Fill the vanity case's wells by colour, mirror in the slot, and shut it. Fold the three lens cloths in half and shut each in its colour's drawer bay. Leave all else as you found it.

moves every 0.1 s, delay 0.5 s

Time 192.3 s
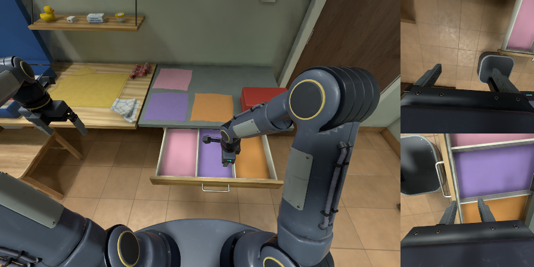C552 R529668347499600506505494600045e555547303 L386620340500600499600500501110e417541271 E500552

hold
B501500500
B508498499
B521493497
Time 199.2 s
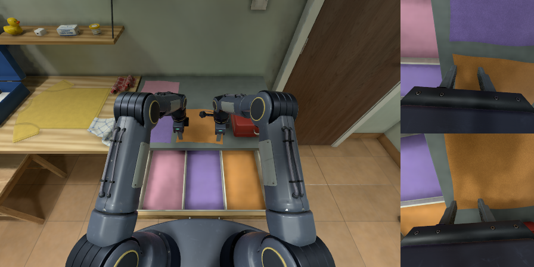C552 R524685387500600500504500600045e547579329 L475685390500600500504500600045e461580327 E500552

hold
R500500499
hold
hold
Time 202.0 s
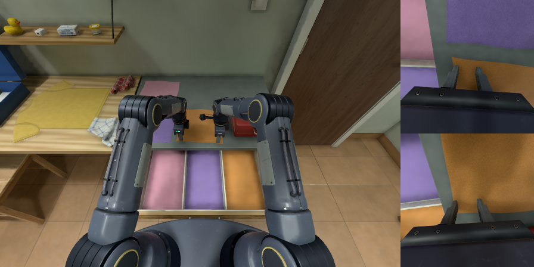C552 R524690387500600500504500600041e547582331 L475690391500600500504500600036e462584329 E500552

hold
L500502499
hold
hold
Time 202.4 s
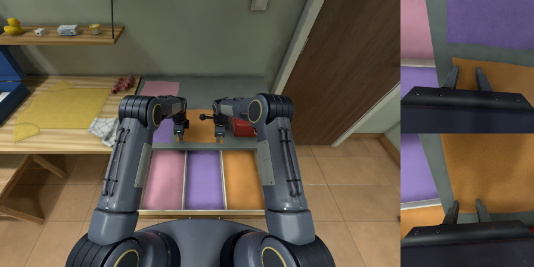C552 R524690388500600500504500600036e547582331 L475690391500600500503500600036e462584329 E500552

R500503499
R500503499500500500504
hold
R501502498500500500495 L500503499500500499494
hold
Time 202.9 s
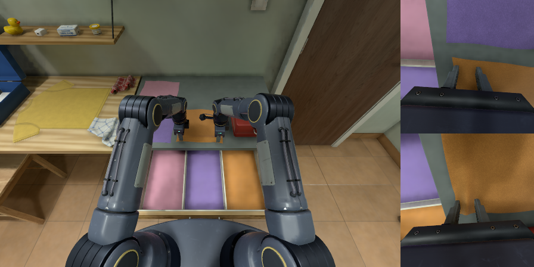C552 R524690387500600500504500600030e547582331 L475690391500600500503500600036e462584329 E500552

L499502499
R500502498
R500503498
hold
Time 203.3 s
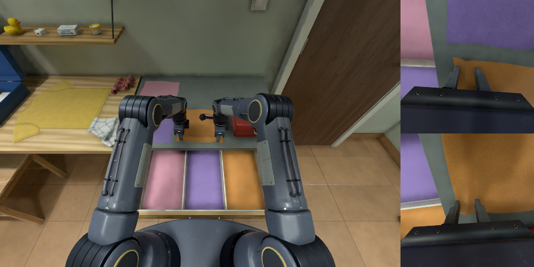C552 R524690388500600500504500600034e547582331 L475690391500600500503500600027e462584329 E500552

R500502499500500500495 L500502499500500500495
L500503499
hold
hold
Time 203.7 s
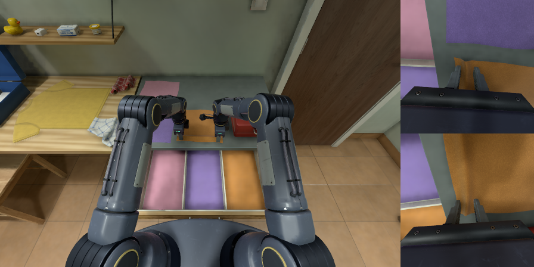C552 R524690387500600500504500600026e547582331 L475690391501600500503500600027e461584329 E500552

R500499499 L500499499
hold
R500500499500500500504
hold
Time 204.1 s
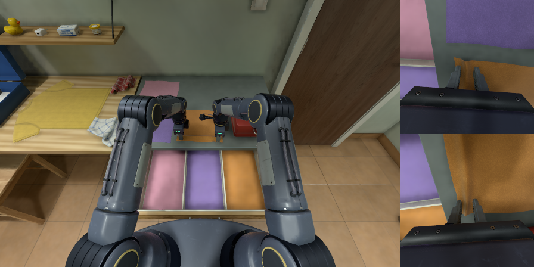C552 R524690387500600500504500600023e547582331 L475690391501600500503500600027e461584329 E500552

hold
L500500499500500500504
R500500499500500500496
hold
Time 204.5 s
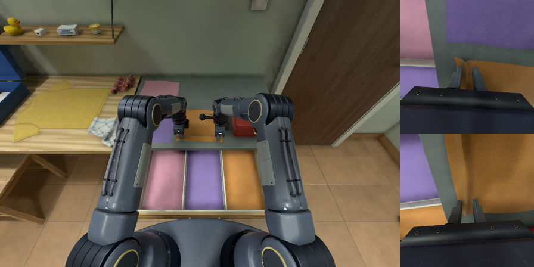C552 R524690387500600500504500600022e547582330 L475690390501600499503501600022e462583329 E500552

R500501499 L500501499500500500497
R500502499 L500502499
hold
hold
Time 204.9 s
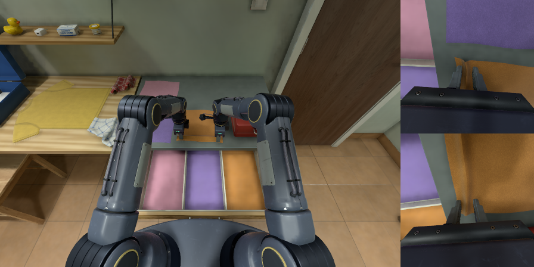C552 R524690387500600500504500600026e547582330 L475690390501600500503500600022e462583329 E500552

R500502499500500500493 L500502499500500500490
L500502499500500500490
R500502499500500500492 L500502499500500500494
hold
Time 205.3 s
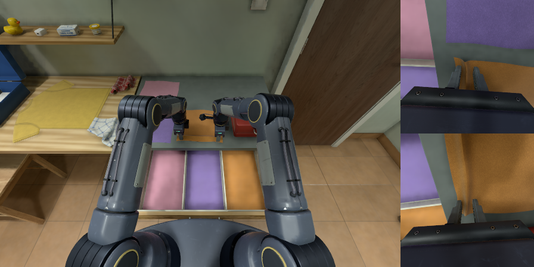C552 R524690387500600500504500600022e547583331 L475690391501600500503500600024e462584329 E500552

hold
hold
hold
R500501499
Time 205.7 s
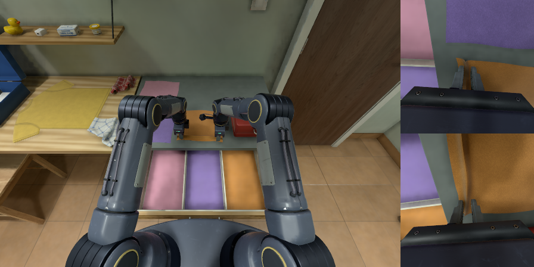C552 R524690387500600500504500600016e546583331 L475690391501600500503500600014e462584329 E500552

R500501499500500500492 L500502499500500500493
R500502499
hold
hold
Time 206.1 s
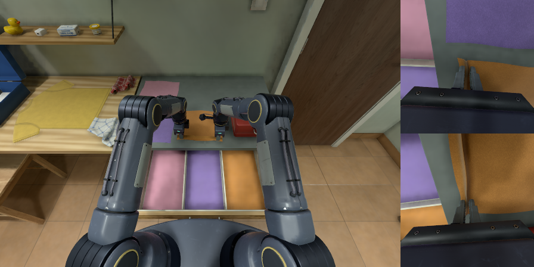C552 R524690387500600500504500600008e546583331 L475690391501600500504500600007e462584329 E500552

hold
hold
R500501499
hold
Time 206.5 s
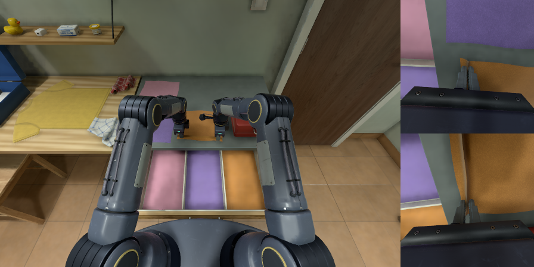C552 R524690387500600500504500600007e546583331 L475690391500600500504500600003e462584329 E500552

hold
R500502499
L500501499
hold
hold
L500502499
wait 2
R500496500 L500497500
R500491501 L500491501
R500483502 L500483503
R500478502501501500500 L499478503500501500500
R500475502 L499476502
R501473502 L500475502
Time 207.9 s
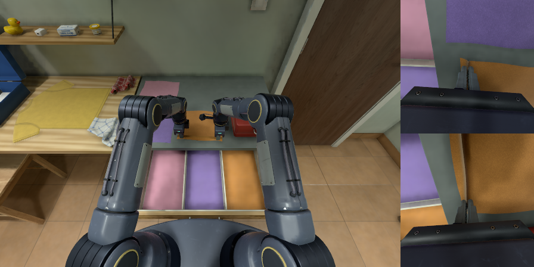C552 R524690387500600500504500600002e546582331 L475690391500600500504500600003e462584329 E500552

R501472502 L500474501
R501472502 L500473501500501500500
R500472502500501500500 L500472501
R500473501 L500472500
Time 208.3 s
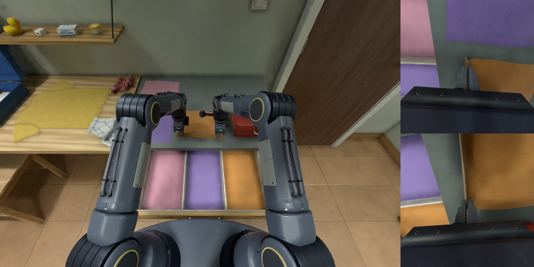C552 R524684388500600500504500600002e547579329 L475685391501600499504500600003e461581328 E500552

R499472500 L500472499
R499473498 L500472498
R499473496 L500472497500501500500
R499472495 L501471496
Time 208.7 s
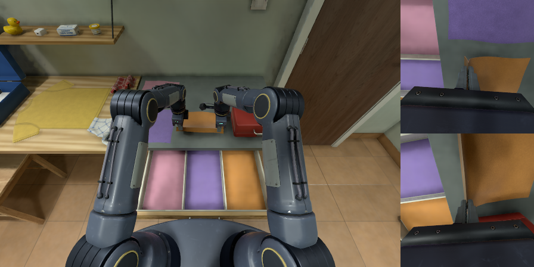C552 R524673389500600500505500600002e548574326 L475674393501600500505500600003e461576326 E500552

R499473494 L501473495
R500474494 L501473495
R500474494 L501473494
R500473493 L500473494
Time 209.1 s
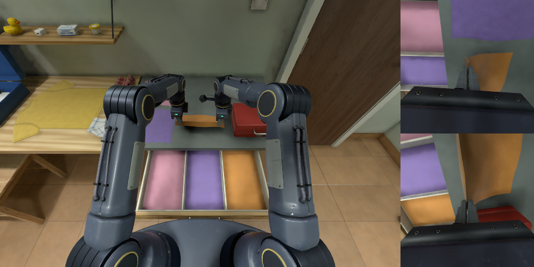C552 R524661390500600500506500600002e549568323 L475661393501600500505500600003e460569322 E500552

R500475492500501500500 L499475494500501500500
R500478490500503500500 L499477494500502500500
R500481490500504500500 L499480495500503500500
R500483489500504500500 L499483495500504500500
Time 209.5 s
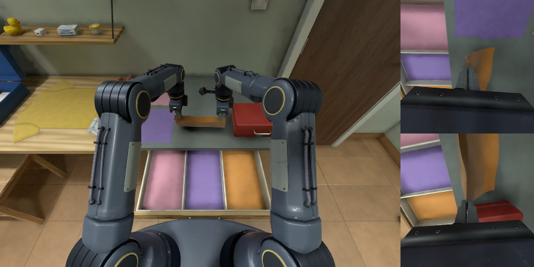C552 R524650388500600500506500600002e550562319 L475650391501600500506500600003e459564318 E500552

R499485487500506500500 L499486496500506500500
R498489485499507500500 L500489497500508500500
R497493483499509500500 L500494498500509500500
R497496482500510500500 L500496499500510500500
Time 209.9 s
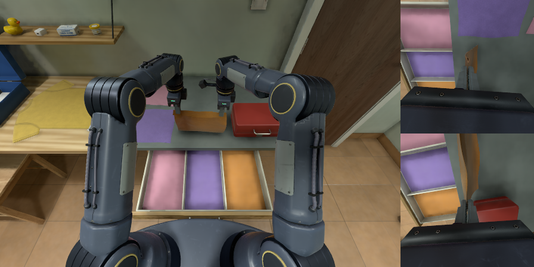C552 R524641385500600500508500600002e551558315 L475641389501600500507500600003e459560315 E500552

R497498481500511500500 L501498498500510500500
R497499481500511500500 L501499498500511500500
R495499481500511500500 L501500498500511500500
R495499481500511500500 L501500499500511500500
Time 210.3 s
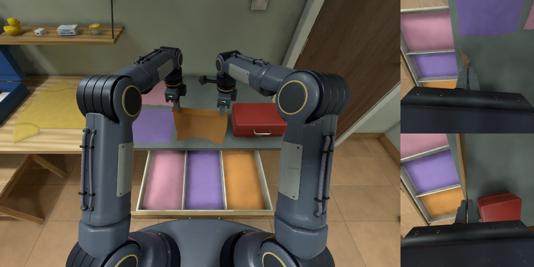C552 R524635380500600500517500599002e552553310 L475635388501600500517500599003e457558313 E500552

R494499481500512500500 L502500498501512500500
R494499481500512500500 L503500498501512500500
R493499481500511500500 L503500498500512500500
R493500481500511500500 L503500498500511500500
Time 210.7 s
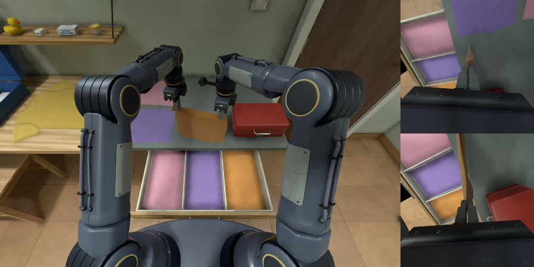C552 R522635373500600500530500595002e552549306 L476635388501600499530500595003e457558313 E500552

R492500481500512500500 L503500498500511500500
R492499482500512500500 L504499497500511500500
R492499482500511500500 L505499497500512500500
R493500483499511500500 L505499496500512500500
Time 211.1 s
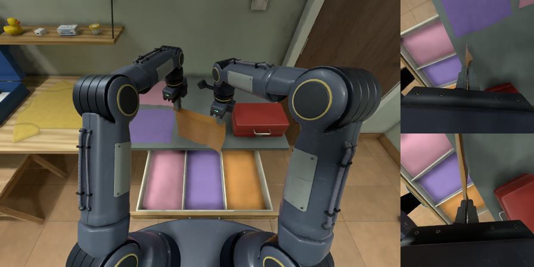C552 R520635366500600500545500589002e552545301 L476635388501600500545500589003e456558313 E500552

R493500483500512500500 L505499496500512500500
R492500483500512500500 L506499497501511500500
R491500482500511500500 L506500497501511500500
R492500483500511500500 L506500496500511500500
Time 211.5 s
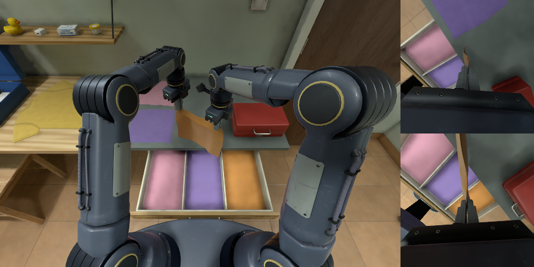C552 R516635357500600500561500579002e551542295 L478635387501600499560500580003e456558314 E500552

R491500484500511500500 L506500495500512500500
R491500484500512500500 L506500495500512500500
R490499484500512500500 L506500495500511500500
R490499484500511500500 L507500495500511500500
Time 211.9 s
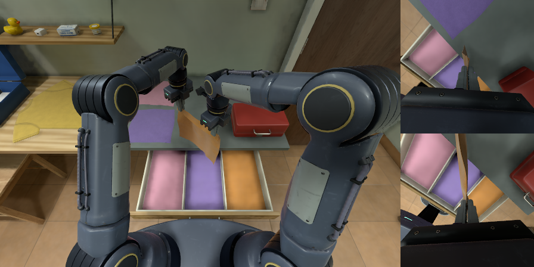C552 R513635351500600500573500568002e549540291 L480635386500600500573500569003e456558313 E500552

R491499484500511500500e493497491 L507500494500512500500
R491500484500512501500e493497491 L507500494500512500500
R490500486500512501500 L507500493500511500500
R489501487500511500500 L507499493500511500500
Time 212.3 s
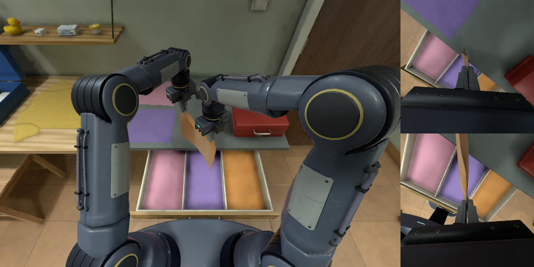C552 R510635345500600500582500557002e548539288 L482635385500600500582500557003e456557313 E500552

R489501487500511500500 L508499493500512500500
R489501486500512500500 L508499493500512500500
R490500487500512500500 L509500492500511500500
R489500488500511500500 L509500491500511500500
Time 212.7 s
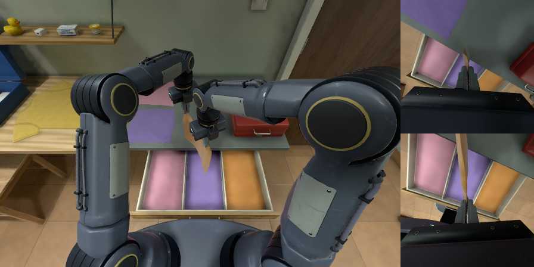C552 R506635339500600500590500543002e546537284 L485636383500600500590500543003e456557313 E500552

R490500489500511500500 L508499491500512500500
R490500489500511500500 L508499491500512500500
R491499490500510500500 L507500492500510500500
R493499491500508500500 L506500493500508500500
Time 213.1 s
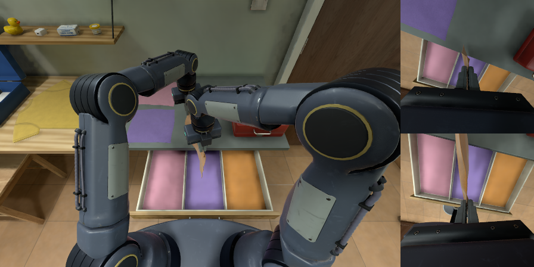C552 R501636333500600500597500525002e543536281 L489636380500600499597500526003e456556312 E500552

R495499493500506500500 L504500494500506500500
R496500495500504501500 L503500495500504500500
hold
R500499499500501500500
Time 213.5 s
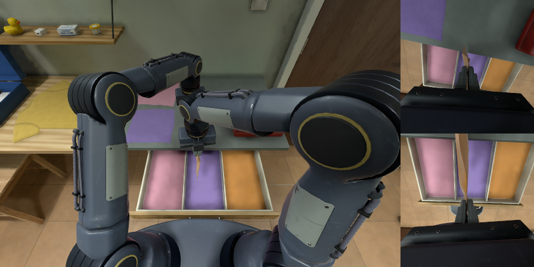C552 R497636330500600500599500512002e541536279 L492636378500600499599500511003e456555311 E500552

hold
hold
R500500499
hold
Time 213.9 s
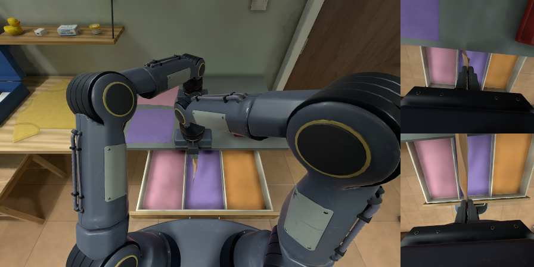C552 R495636327499600500600501502002e540535278 L494636375500600499600500502003e457555310 E500552

hold
L500499499
hold
B498495500
B495483500
B490469501
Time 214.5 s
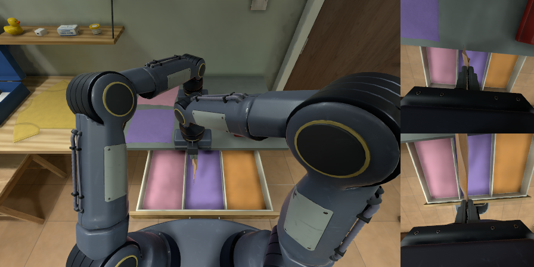C552 R495636327500600500600500501002e539535278 L494636375500600499600500502003e456555310 E500552

B486456501
B483447501
B481441501
B481441501
B481442502
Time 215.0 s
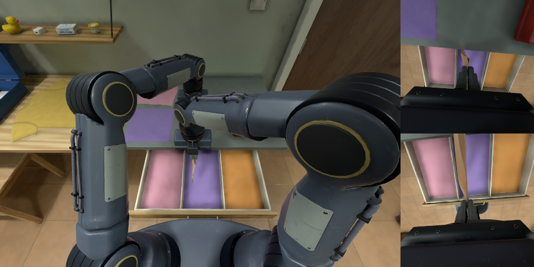C552 R495636327500600500600500501002e541535277 L494636375500600499600500502003e458554310 E500552

B483448501
B486458501
B491472500
B496486500
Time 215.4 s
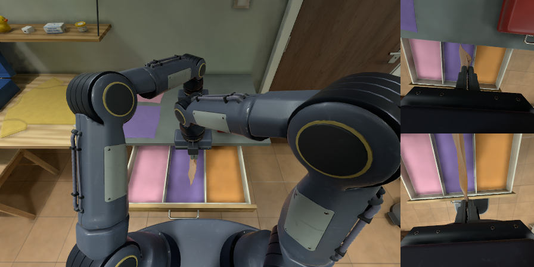C552 R495636327500600500600500501002e536535278 L494636375500600499600500502003e453554311 E500552

hold
hold
hold
hold
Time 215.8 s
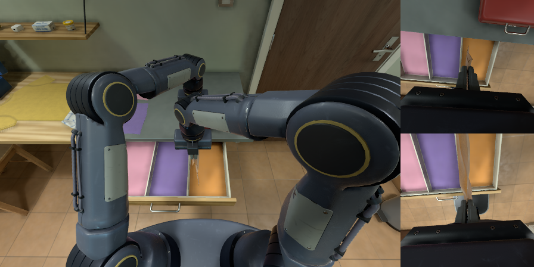C552 R494636328499600500600501501002e537535279 L493636376500600499600500502003e454555311 E500552

hold
hold
hold
hold
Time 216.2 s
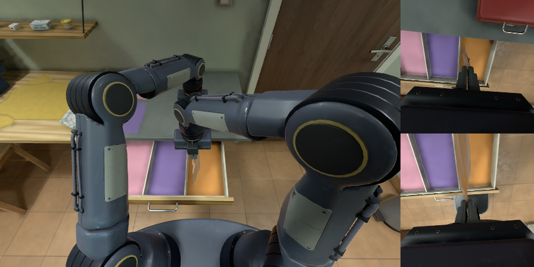C552 R495636327500600500600500501002e540535278 L494636376500600499600500502003e457555310 E500552

hold
hold
hold
hold
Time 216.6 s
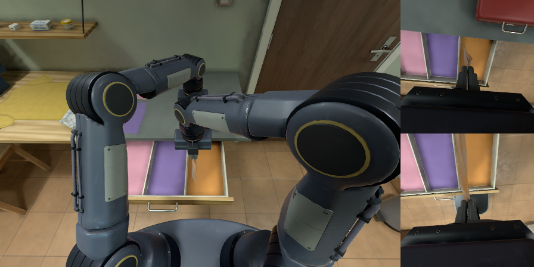C552 R495636327500600500600500501002e539535278 L494636375500600499600500502003e456555310 E500552

hold
hold
hold
hold
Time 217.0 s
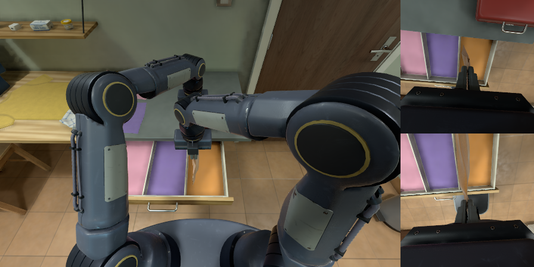C552 R495636327500600500600500501002e539535278 L494636375500600499600500502003e456555310 E500552

hold
hold
hold
hold
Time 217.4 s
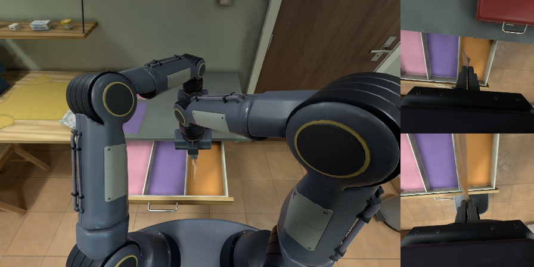C552 R495636327500600500600500501002e539535278 L494636375500600499600500502003e456555310 E500552

hold
hold
hold
hold
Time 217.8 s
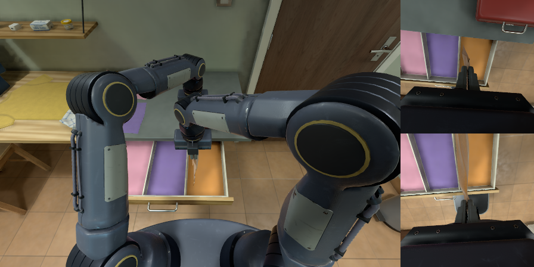C552 R495636327500600500600500501002e539535278 L494636375500600499600500502003e456555310 E500552

hold
hold
hold
hold
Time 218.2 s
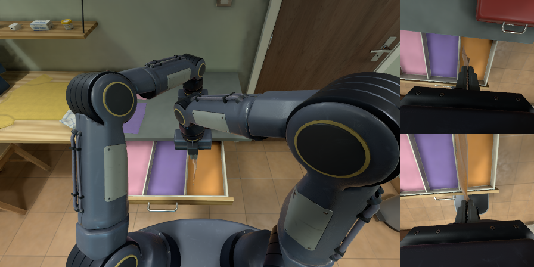C552 R495636327500600500600500501002e539535278 L494636375500600499600500502003e456555310 E500552

hold
hold
hold
hold
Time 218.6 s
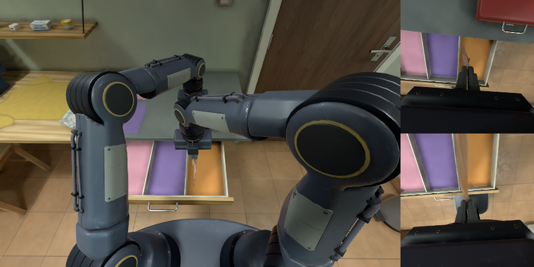C552 R495636327500600500600500501002e539535278 L494636375500600499600500502003e456555310 E500552

hold
hold
hold
R499503499 L499503499
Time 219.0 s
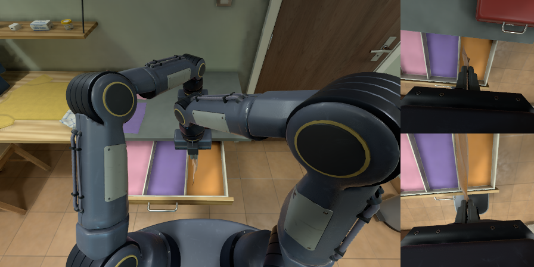C552 R495636327500600500600500501002e539535278 L494636375500600499600500502003e456555310 E500552

R499508498 L499507499
R498513498 L498512500
R496515499 L498516500
R495518500 L497518500
R495520500 L496519500
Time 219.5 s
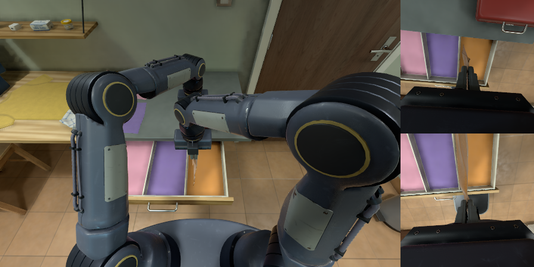C552 R495636327500600500600500501002e539535278 L494636375500600499600500502003e456555310 E500552

R495520500 L496520500
R495519500 L497521500
R496521500 L497521501
R496522500 L496521500501501500500
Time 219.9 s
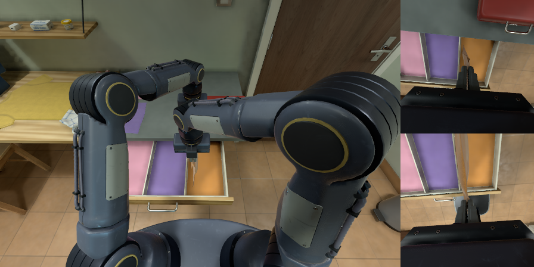C552 R493641327500600500600500501002e537536279 L493642376500600499600500502003e456556312 E500552

R496522500 L496521500
R496520500 L497520500
R499519500500501500500 L499520500
R502519499 L502520499
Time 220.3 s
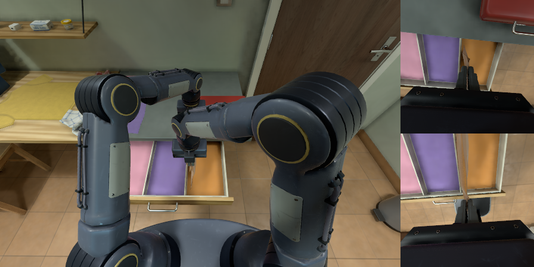C552 R491651328500600500600500501002e530540284 L491652376500600499600500502003e456559315 E500552

R507519498 L507519498
R511518498 L510518498
R514517499 L513516499
R515516500 L514515500
